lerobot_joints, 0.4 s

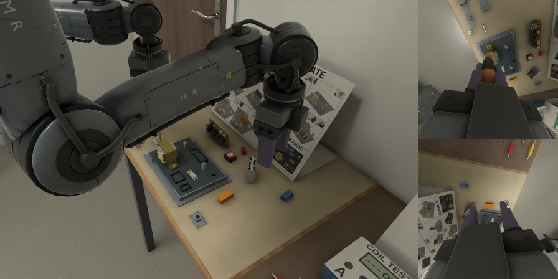R joints -2 8 -12 100 48 -100 36, 398 -270 233, 0 0 -100, -94 -33 0, 52. L joints -9 9 -39 106 25 -94 72, 306 79 209, 0 0 -100, 84 -54 0, 28. Torso joints 783. Base. Camera 47 -577 630, 43 65 -63, 84 -55 0
{"right_j1.pos": -2.2, "right_j2.pos": 7.7, "right_j3.pos": -11.7, "right_j4.pos": 100.3, "right_j5.pos": 47.5, "right_j6.pos": -99.8, "right_j7.pos": 35.7, "right_grip.pos": 55, "left_j1.pos": -8.7, "left_j2.pos": 9.2, "left_j3.pos": -39.0, "left_j4.pos": 105.8, "left_j5.pos": 25.0, "left_j6.pos": -93.7, "left_j7.pos": 72.4, "left_grip.pos": 30, "t1.pos": 782.5, "forward.pos": 0.0, "left.pos": 0.0, "turn_left.pos": 0.0}

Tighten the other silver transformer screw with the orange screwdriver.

{"right_j1.pos": -2.2, "right_j2.pos": 7.7, "right_j3.pos": -11.6, "right_j4.pos": 100.3, "right_j5.pos": 47.5, "right_j6.pos": -99.8, "right_j7.pos": 35.7, "right_grip.pos": 55, "left_j1.pos": -5.1, "left_j2.pos": 9.6, "left_j3.pos": -45.0, "left_j4.pos": 103.6, "left_j5.pos": 46.0, "left_j6.pos": -94.6, "left_j7.pos": 105.1, "left_grip.pos": 0, "t1.pos": 782.6, "forward.pos": 0.0, "left.pos": 0.1, "turn_left.pos": 0.0}
